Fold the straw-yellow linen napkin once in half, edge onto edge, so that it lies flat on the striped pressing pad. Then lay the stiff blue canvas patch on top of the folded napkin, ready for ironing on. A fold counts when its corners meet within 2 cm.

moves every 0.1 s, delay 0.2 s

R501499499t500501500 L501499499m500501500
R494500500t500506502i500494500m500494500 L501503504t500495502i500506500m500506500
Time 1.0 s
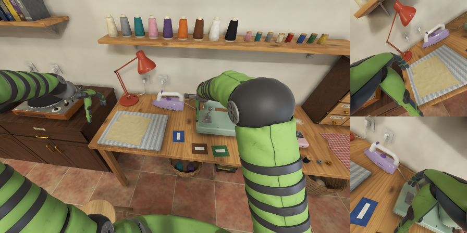C544 R534643407500600500514500599118t515472641i523610644m506610644e538541298 L399623386500600500486500401118t515527641i523390644m506390644e407529275

R483502503t500511502i500488500m500488500 L501509512t500489502i500512500m500512500
R471504506500500501500t500511504i500488500m500488500 L501515521t500489502i500512500m500512500
R463505508t500512501i500488500m500488500 L501519527t500491503i500512500m500512500
R458506509501499501500t500510500i500488500m500488500 L501522531501501500500t500491500i500512500m500512500
R455507510501499501500t500506498i500488500m500488500 L501524534t500491500i500512500m500512500
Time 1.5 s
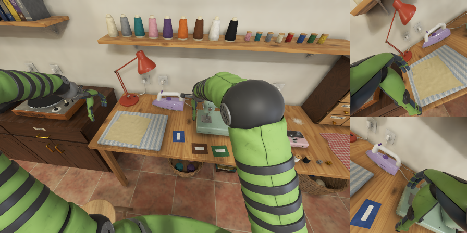C544 R528644409500600500514500599100t515483644i523598644m506599644e535543299 L399626391500600500486500401100t515517643i523402644m506402644e406530279

R452509511501499502500t500505499i500488500m500488500 L501526536t500494498i500512500m500512500
R450510512t500506501i500488500m500488500 L500527538501501500500t500494500i500512500m500512500
R449511513501500502500i500488500m500488500 L501529538t500493499i500512500m500512500
R449512513501500502500t500508499i500488500m500488500 L501530537501501501500t500491499i500512500m500512500
R449514513501499502500t500506500i500489500m500489500 L501530537501501501500t500493501i500511500m500511500
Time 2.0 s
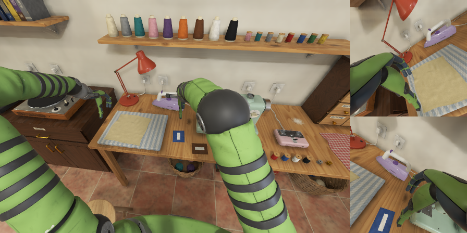C544 R511647413498600500513500599076t515491646i523581644m506582644e525550302 L399636404501600500485500401077t515510645i523419644m506419644e404537295

R450516513501499502500t500509501i500495500m500495500 L501529536t500490501i500505500m500505500
R451517513t500512502i500497500m500496500 L501529535501501500500t500488502i500503500m500503500
R452518513501499502500t500512501 L501530533501501500500t500488501m500501500
R454518513t500501500i500498500m500499500 L501529531t500499500i500502500
R457519512501499502500t500509502i499492498m500496499 L502528529501501500500t500491501i499508498m500504499
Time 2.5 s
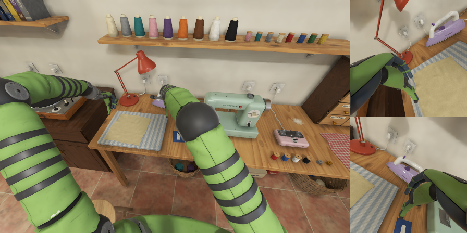C544 R487655420496600501512499599045t515507646i523567644m506567644e514562307 L400650421500600500483500401045t515493646i523433644m506433644e402548311

R460520512501500502500t499503500i500499500m500499500 L502527527501501500500t500497500i500501500m500501500
R463520511501500502500t500507501i500497499m500498499 L503526524t500495500i500498500
R466520511501500502500t500517500i499493497m500496498 L502524522501501500500t500494501i500501500m500501500
R469519510501499502500t500499499i500502500m500501500 L502522520t500499500i500498500m500499500
R473519509501499502500t500497499i501505501m500503501 L502521517501501501500
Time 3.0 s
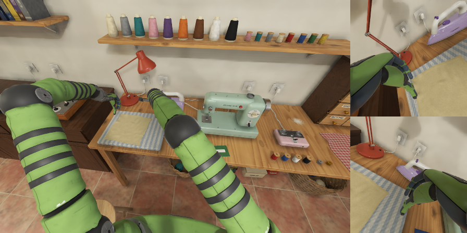C544 R468663429494600502510499599033t515516647i523563643m506564643e506577316 L398662435501600501483501401036t515485646i523435644m506435644e401559326

R476519509501499502500 L502520515501501501500
R479519508 L503518512
R482518507501499502500i500501501 L502516510501501500500
R486517506t500499500 L502514508
R488514506 L502512507
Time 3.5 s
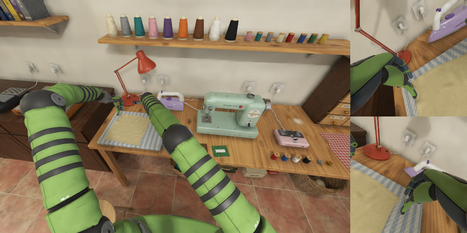C544 R456671433492600502509499600035t515516647i523566643m506566644e503593321 L399671442500600501482501402036t515485646i523434644m506434644e401568334

R491510504500500501500 L502509504
R496506502
hold
hold
hold
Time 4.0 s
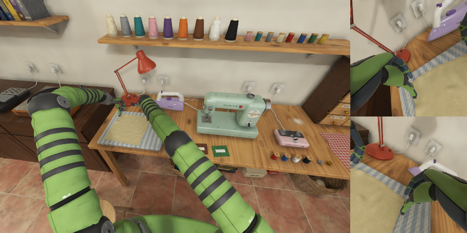C544 R452676435490600502509499600036t515515646i523566644m506566644e503606325 L399676445500600502482502402036t515485646i523434644m506434644e401573336

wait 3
R502497497 L501497498
hold
R502497497
hold
hold
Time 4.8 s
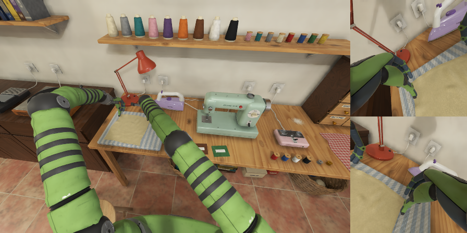C544 R452676435490599503509498600036t515515646i523566644m506566644e503605325 L399675445500600502482502402036t515485646i523434644m506434644e401573336

hold
L501499499
R499500498500500501500 L500501499499501500500
R497502498 L500503500
R496503499499500502500 L499504500498500500500
R497504499499500502500 L499505500498500500500
R498504499499500502500 L499504500497500500500
R497504498499500502500 L500505500
